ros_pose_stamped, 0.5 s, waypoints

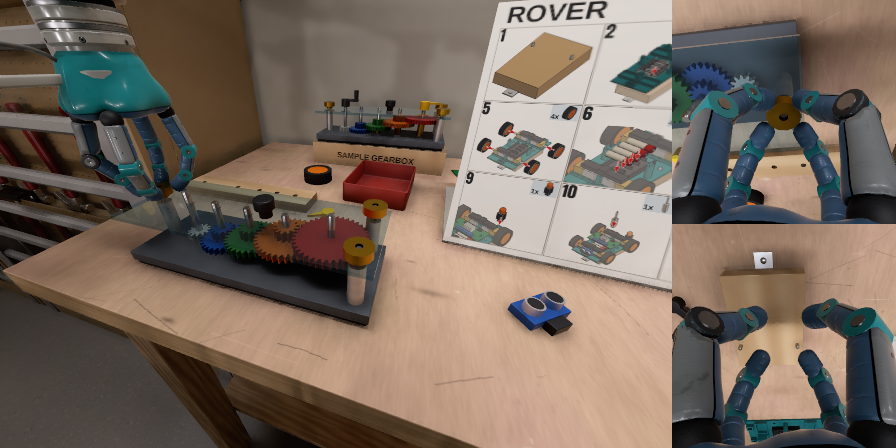R 406 -562 140, 0 0 -100, 62 78 0, 37, tips 0 -25 123, 26 0 123, 0 25 123, -25 0 123. L 300 343 84, 1 -1 -100, -73 68 -1, 24, tips 0 18 123, 18 0 123, 0 -20 123, -20 0 123. Base. Head 26 33. Camera 157 39 198, 75 37 -55, 44 -90 0
right_pose: {position: {x: 0.4056, y: -0.5621, z: 0.1395}, orientation: {x: -0.330, y: -0.944, z: 0.000, w: 0.002}}
right_gripper: {position: 0.0373}
right_thumb: {thumb_x: 0.0000, thumb_y: -0.0252, thumb_z: 0.1230}
right_index: {index_x: 0.0261, index_y: 0.0000, index_z: 0.1228}
right_middle: {middle_x: 0.0000, middle_y: 0.0255, middle_z: 0.1232}
right_ring: {ring_x: -0.0249, ring_y: 0.0000, ring_z: 0.1228}
left_pose: {position: {x: 0.2998, y: 0.3433, z: 0.0844}, orientation: {x: -0.397, y: 0.918, z: -0.004, w: 0.002}}
left_gripper: {position: 0.0241}
left_thumb: {thumb_x: 0.0000, thumb_y: 0.0177, thumb_z: 0.1231}
left_index: {index_x: 0.0179, index_y: 0.0000, index_z: 0.1235}
left_middle: {middle_x: 0.0000, middle_y: -0.0198, middle_z: 0.1230}
left_ring: {ring_x: -0.0198, ring_y: 0.0000, ring_z: 0.1227}
base: {forward: 0.0000, left: 0.0000, turn_left: 0.000}
head: {pan: 0.454, tilt: 0.577}

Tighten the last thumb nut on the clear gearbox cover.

right_pose: {position: {x: 0.4058, y: -0.5621, z: 0.1394}, orientation: {x: -0.330, y: -0.944, z: 0.000, w: 0.002}}
right_gripper: {position: 0.0371}
right_thumb: {thumb_x: 0.0000, thumb_y: -0.0250, thumb_z: 0.1226}
right_index: {index_x: 0.0265, index_y: 0.0000, index_z: 0.1226}
right_middle: {middle_x: 0.0000, middle_y: 0.0259, middle_z: 0.1227}
right_ring: {ring_x: -0.0248, ring_y: 0.0000, ring_z: 0.1224}
left_pose: {position: {x: 0.3003, y: 0.3437, z: 0.0847}, orientation: {x: -0.399, y: 0.917, z: -0.003, w: 0.002}}
left_gripper: {position: 0.0333}
left_thumb: {thumb_x: 0.0000, thumb_y: 0.0237, thumb_z: 0.1231}
left_index: {index_x: 0.0229, index_y: 0.0000, index_z: 0.1231}
left_middle: {middle_x: 0.0000, middle_y: -0.0233, middle_z: 0.1231}
left_ring: {ring_x: -0.0232, ring_y: 0.0000, ring_z: 0.1228}
